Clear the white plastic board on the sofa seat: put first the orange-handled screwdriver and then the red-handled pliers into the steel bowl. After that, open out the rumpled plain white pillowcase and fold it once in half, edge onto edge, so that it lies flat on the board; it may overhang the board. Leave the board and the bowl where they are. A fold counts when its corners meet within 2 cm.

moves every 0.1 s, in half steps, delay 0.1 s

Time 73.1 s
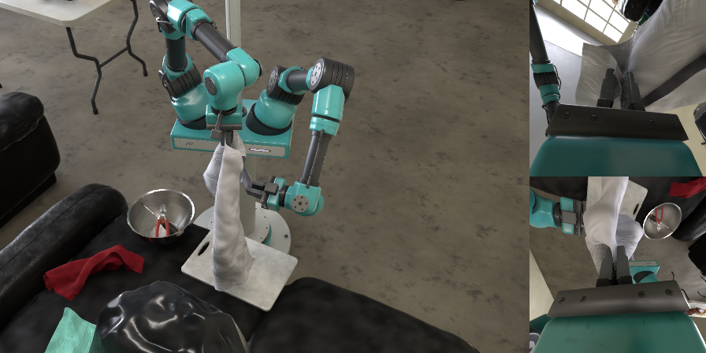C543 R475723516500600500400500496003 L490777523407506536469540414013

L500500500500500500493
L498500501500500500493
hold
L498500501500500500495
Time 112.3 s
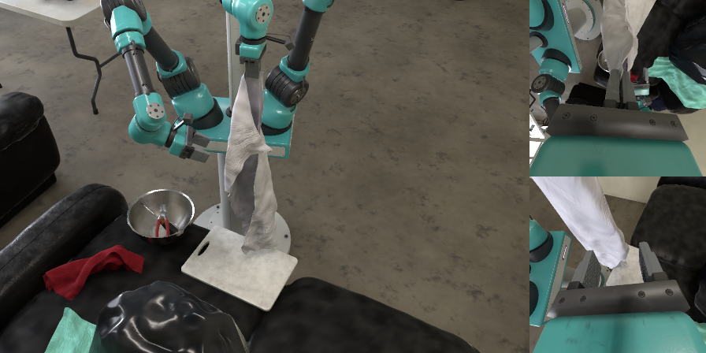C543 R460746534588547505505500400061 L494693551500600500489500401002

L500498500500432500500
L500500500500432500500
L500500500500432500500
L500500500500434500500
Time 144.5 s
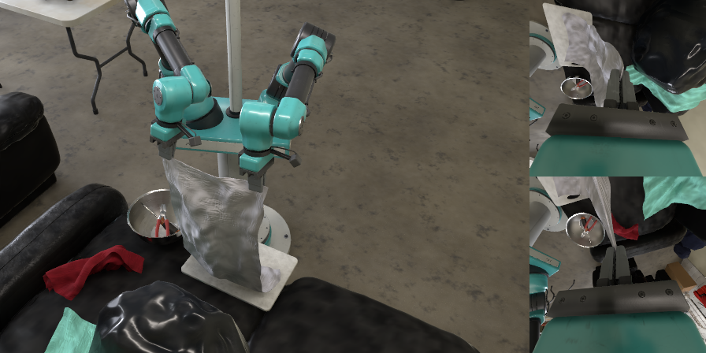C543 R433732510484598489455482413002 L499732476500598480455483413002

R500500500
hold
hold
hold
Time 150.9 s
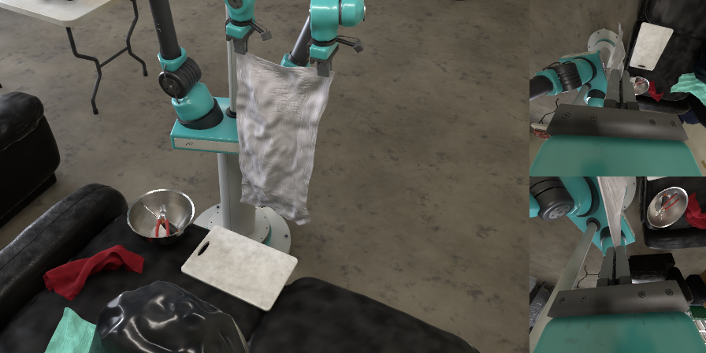C543 R482705604497599513454510412002 L548705571512599505454510412002

R492546484 L491546482497500499500
R482532466497500502500 L482534466
R475518452495500503500 L475518452496500501500
R470506441495500503500 L469506442495500503500
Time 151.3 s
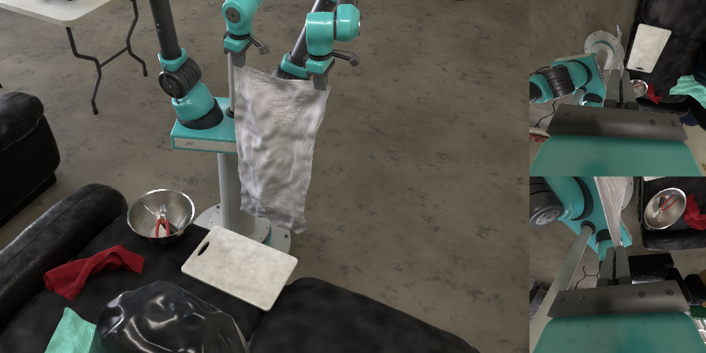C543 R479712599496599511454508412002 L545713565512599504454509411002

R467500440495500503500 L467498440493500504500
R466498438495500503500 L466498438495500503500
R467496440493500504500 L467498440494500502500
R469496439493500504500 L469496439494500502500
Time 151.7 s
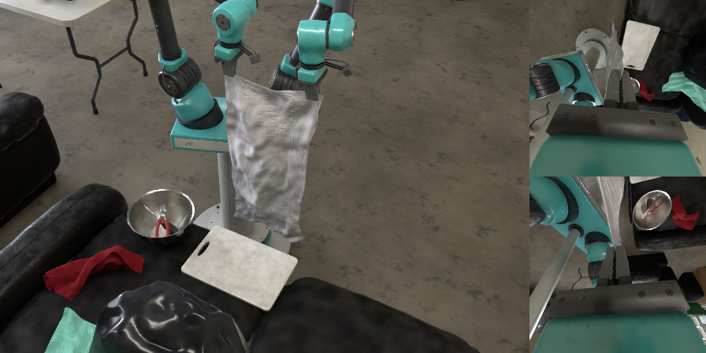C543 R473713586494599508454504412002 L538713552509600500454504411002

R469496442494500502500 L470494443495500503500
R471496445494500502500 L471494445495500503500
R474494450495500503500 L471494449494500502500
R475492452 L474494450495500503500
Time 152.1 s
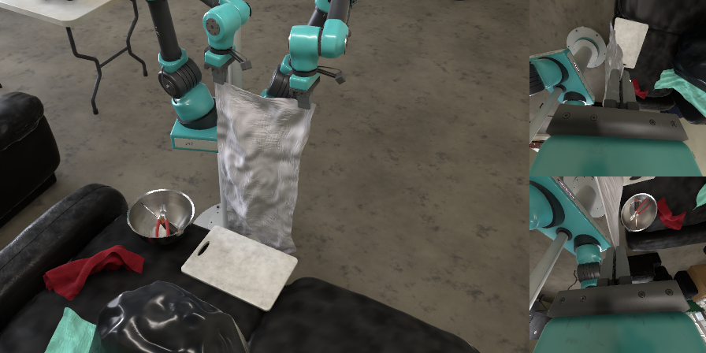C543 R466711572492600503454499411002 L531711538508600495454499411002

R473492453497500502500 L476492453497500502500
R477492455 L477490455497500502500
R477492455497500502500 L476492456496500501500
R478492459495500503500 L479492461496500501500
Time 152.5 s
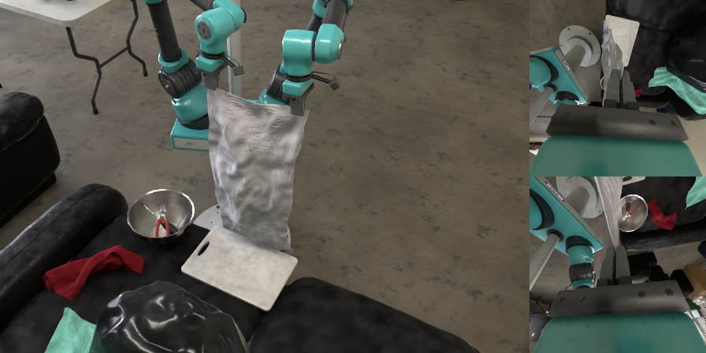C543 R460709562490600501454497411002 L526710528506600493454496411002

R482492466 L482494466497500502500
R490494481 L490496481
hold
R500500500
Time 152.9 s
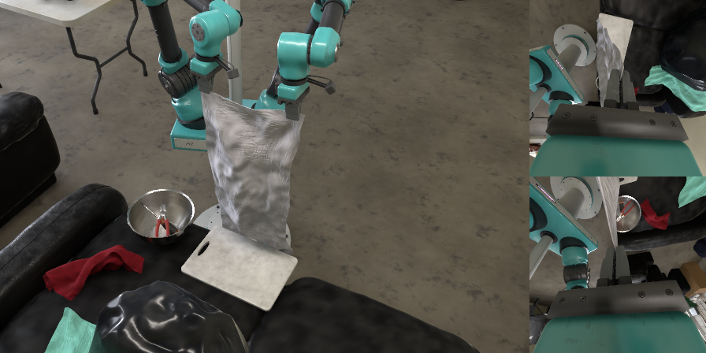C543 R458708557490599500454495411002 L523709524505600492454495411002

hold
hold
hold
hold
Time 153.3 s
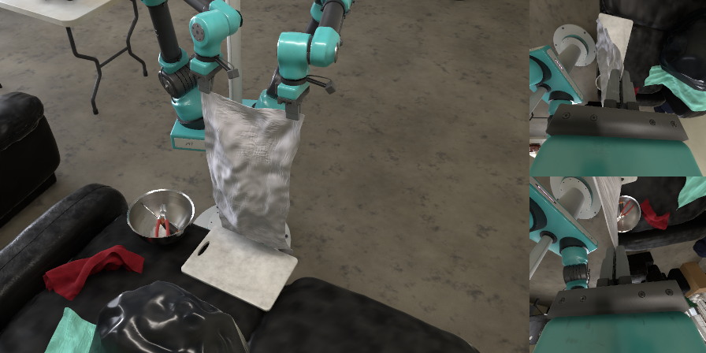C543 R458708557490599500454495411002 L523709524505599491454495411002

hold
hold
hold
hold
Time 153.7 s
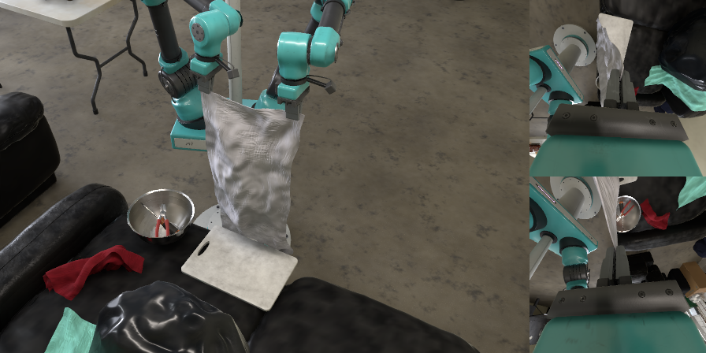C543 R458708557490599500454495411002 L523709524505599491454495411002

hold
hold
hold
hold
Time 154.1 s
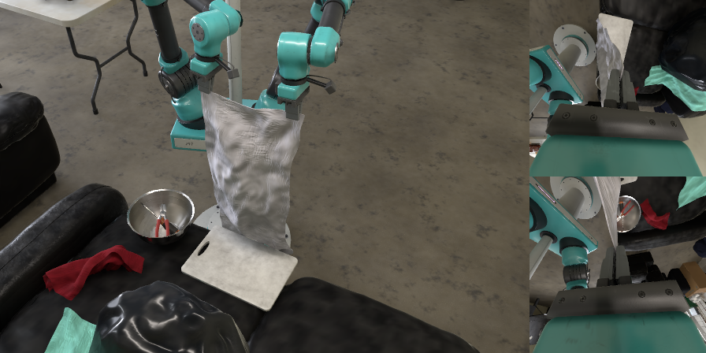C543 R458708557490599500454495411002 L523709524505599491454495411002

hold
hold
hold
hold
